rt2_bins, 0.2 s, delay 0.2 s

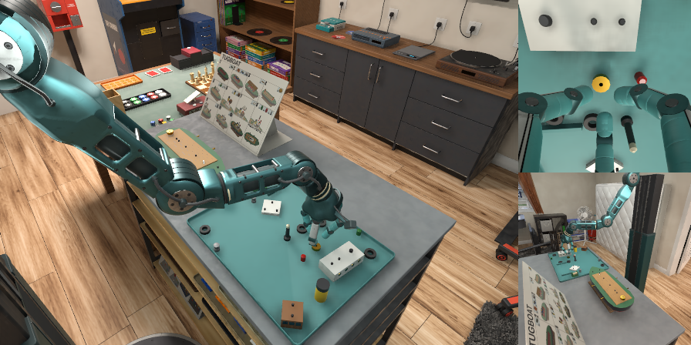R 542 -195 905, -2 1 -100, -81 59 2, 26, tips 0 -23 152, 18 10 151, -17 10 151. Base. Camera 42 -527 1586, 52 58 -63, 75 -67 0

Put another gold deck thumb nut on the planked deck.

0 128 128 127 128 128 128 197 128 128 128 128 128 128 128 128 128 128 128 128
